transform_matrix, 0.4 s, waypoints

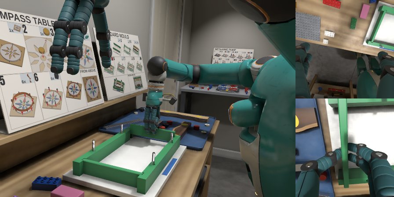R 443 -148 937, 1 5 -100, 16 99 5, 5, tips 0 -12 144, 12 11 146, -12 11 146. L 470 337 1199, 0 0 -100, 0 -100 0, 126, tips 0 75 145, 12 -74 147, -12 -74 147. Base. Camera 298 702 1218, 19 -96 -19, -98 -20 5
right matrix: -0.987 0.159 0.008 0.443 0.159 0.986 0.045 -0.148 -0.001 0.046 -0.999 0.937; gripper: 0.005; thumb: 0.000 -0.012 0.144; index: 0.012 0.011 0.146; middle: -0.012 0.011 0.146
left matrix: 1.000 0.003 0.001 0.470 0.003 -1.000 -0.001 0.337 0.001 0.001 -1.000 1.199; gripper: 0.126; thumb: 0.000 0.075 0.145; index: 0.012 -0.074 0.147; middle: -0.012 -0.074 0.147
base: 0.000 0.000 0.000

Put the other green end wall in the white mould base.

right matrix: -0.986 0.168 0.005 0.444 0.168 0.985 0.034 -0.149 0.001 0.035 -0.999 0.928; gripper: 0.000; thumb: 0.000 0.017 0.126; index: 0.012 -0.014 0.132; middle: -0.012 -0.014 0.132
